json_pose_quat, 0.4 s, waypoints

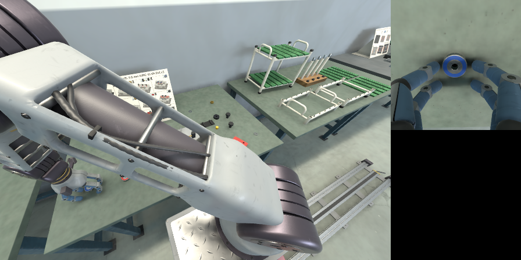R 615 493 15, 1 0 -100, 0 -100 0, 51, tips 18 -33 147, 18 34 146, -18 33 146, -18 -33 146. Base. Head -24 48. Camera 268 158 593, 61 -27 -74, -41 -91 0
{"arm": {"position": [0.615, 0.493, 0.015], "rotation": [0.001, -1.000, 0.000, -0.005], "gripper": 0.051, "thumb": [0.018, -0.033, 0.147], "index": [0.018, 0.034, 0.146], "middle": [-0.018, 0.033, 0.146], "ring": [-0.018, -0.033, 0.146]}, "base": [0.000, 0.000, 0.000], "head": [-0.420, 0.836]}

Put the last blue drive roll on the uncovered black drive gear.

{"arm": {"position": [0.615, 0.493, 0.014], "rotation": [0.001, -1.000, 0.001, -0.005], "gripper": 0.039, "thumb": [0.018, -0.026, 0.147], "index": [0.018, 0.027, 0.146], "middle": [-0.018, 0.029, 0.146], "ring": [-0.018, -0.028, 0.146]}, "base": [0.000, 0.000, -0.001], "head": [-0.423, 0.836]}
